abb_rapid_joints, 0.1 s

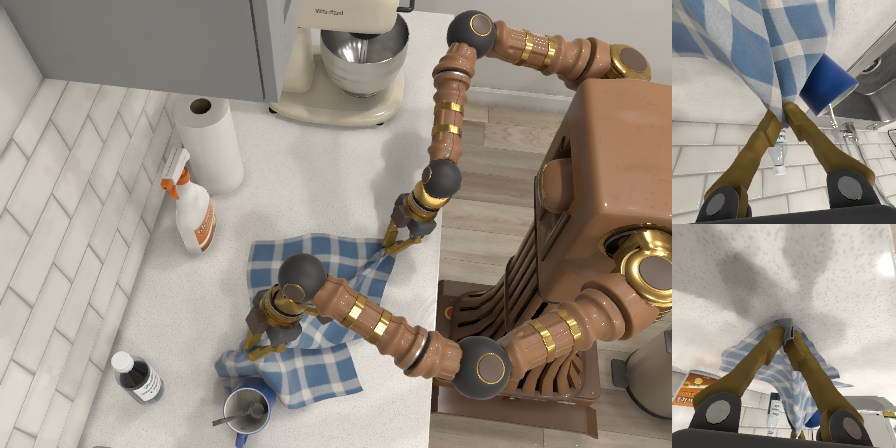R joints 108 1 71 97 82 60 -111, 452 110 24, 35 22 -91, -53 85 0, 2. L joints 91 38 112 60 -124 -92 50, 667 406 138, 38 27 -88, -57 82 0, 2. Torso joints 364. Camera 487 723 1118, 7 -51 -86, -99 -14 0
T_ROB_R: MoveAbsJ [107.9,1.4,71.3,97.0,81.5,59.5,-111.5], vmax, fine, tool0;
T_ROB_R: g_MoveTo 2.0;
T_ROB_L: MoveAbsJ [90.8,38.4,112.2,59.8,-124.0,-91.6,50.5], vmax, fine, tool0;
T_ROB_L: g_MoveTo 2.1;
Set_torso [363.7];

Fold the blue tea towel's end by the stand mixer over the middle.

T_ROB_R: g_MoveTo 4.6;
T_ROB_L: MoveAbsJ [90.8,38.3,112.2,59.8,-124.0,-91.6,50.5], vmax, fine, tool0;
T_ROB_L: g_MoveTo 4.7;
